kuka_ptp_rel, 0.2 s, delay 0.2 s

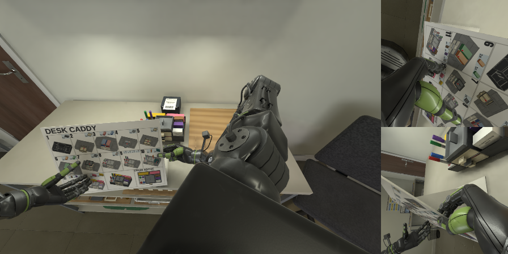R joints 45 84 -119 128 -83 -60 -106, 329 -255 137, 62 77 14, 73 -50 -47, 0, tips 15 39 124, 23 52 125, 5 52 124, -10 43 56, -22 41 51. L joints 55 26 -62 86 82 -61 126, 522 -40 141, -3 -98 -20, -22 -19 96, 96, tips 15 12 123, 21 -106 124, 4 -106 125, -13 -107 122, -28 -104 102. Torso joints 452. Base. Head -58 47. Camera 64 -69 620, 36 -58 -73, -85 -53 0

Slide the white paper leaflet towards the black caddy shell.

R: GRIP(0.4)
L: PTP_REL {A1 0.79, A2 -1.94, A3 -0.02, A4 -2.68, A5 0.05, A6 -0.15, A7 -0.75}
